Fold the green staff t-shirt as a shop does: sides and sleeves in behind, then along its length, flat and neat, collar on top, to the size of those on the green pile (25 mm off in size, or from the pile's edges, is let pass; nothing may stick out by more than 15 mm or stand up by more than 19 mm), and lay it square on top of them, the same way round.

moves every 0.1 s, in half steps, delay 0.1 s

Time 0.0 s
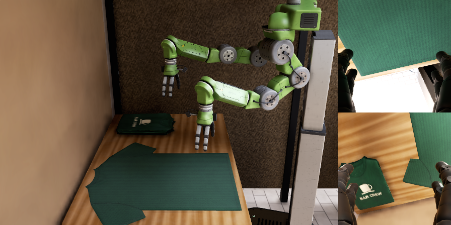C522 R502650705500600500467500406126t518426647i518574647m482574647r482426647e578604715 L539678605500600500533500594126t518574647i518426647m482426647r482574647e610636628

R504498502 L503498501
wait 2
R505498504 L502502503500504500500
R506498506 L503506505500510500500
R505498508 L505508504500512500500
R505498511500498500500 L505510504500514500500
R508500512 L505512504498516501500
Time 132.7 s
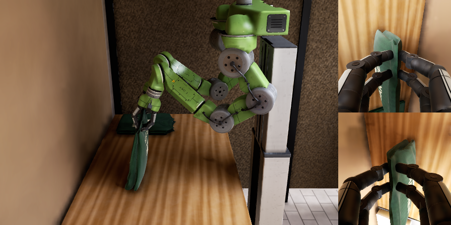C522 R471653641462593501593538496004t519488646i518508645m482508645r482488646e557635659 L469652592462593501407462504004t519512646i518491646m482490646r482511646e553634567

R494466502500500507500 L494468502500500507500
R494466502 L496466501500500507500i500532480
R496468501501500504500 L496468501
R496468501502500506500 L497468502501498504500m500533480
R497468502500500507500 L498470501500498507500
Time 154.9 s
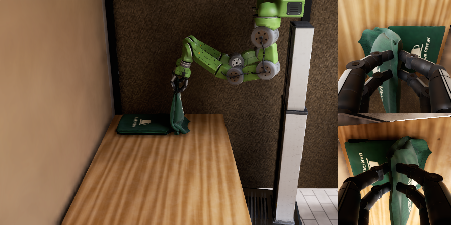C522 R513663793469595501595531495004t519487647i518508645m482508645r482488646e604632788 L511663744469595501405469505004t519512646i518491646m482491646r482511646e592631706

hold
hold
hold
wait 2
B506501500
B516503500
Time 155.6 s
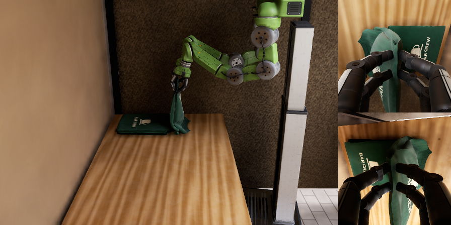C522 R513662793469595501595532495004t519487647i518508645m482508645r482488646e604632787 L511662745469595501405469505004t519512646i518491646m482491646r482511646e592631706

R497500499501500497500 B527506500
B536507500
B543508500
B546509500
B546510500
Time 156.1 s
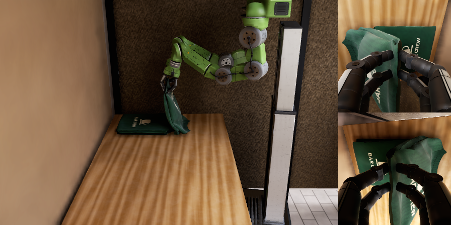C522 R495663793470595501595530495004t519487647i518508645m482508645r482488646e588632788 L492663745469595501405469505004t519512646i518491646m482491646r482511646e576631707

B542509500
B536508500
B528506500
B519503500
L507496500
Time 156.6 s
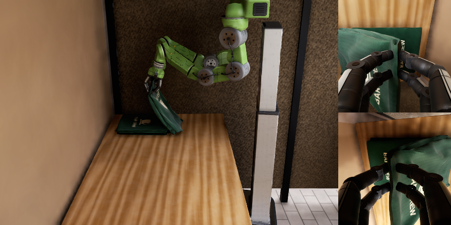C522 R474663793470595501595530495004t519487647i518508645m482508645r482488646e567632787 L471663744469595501405469505004t519512646i518491646m482491646r482511646e555631706

R507498503
hold
hold
hold
hold
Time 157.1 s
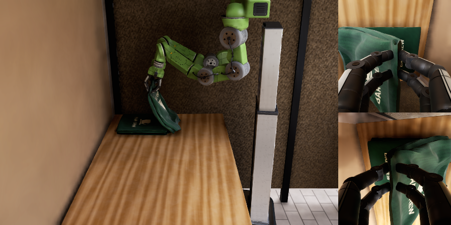C522 R474662793469595501595531495004t519487647i518508645m482508645r482488646e564632788 L472662745468595501405468505004t519512646i518491646m482491646r482511646e553631707

hold
hold
hold
hold
hold
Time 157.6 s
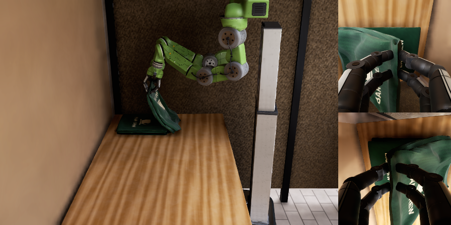C522 R473663793470595501595530495004t519487647i518508645m482508645r482488646e564632788 L471663745469595501405469505004t519512646i518491646m482491646r482511646e552631707

hold
hold
hold
hold
hold
